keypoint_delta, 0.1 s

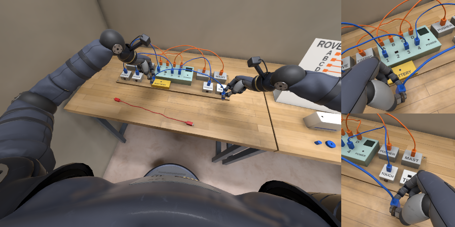R 250 426 359, -51 86 -6, 22 19 96, 3, tips 15 34 124, 16 60 125, 7 45 62, -10 43 56, -22 42 51. L -88 405 438, 32 91 -25, -19 -20 -96, 3, tips 15 -35 124, 16 -62 125, 7 -45 64, -10 -43 57, -22 -42 52. Base. Camera 1298, 0 86 51, 100 0 0

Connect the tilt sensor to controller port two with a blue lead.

R527509508471480512469479503t502517494i502484494m500500500r500500500l500500500 L506502521529487498527486489t501494498i501506498m500500500r500500500l500500500 B500500500
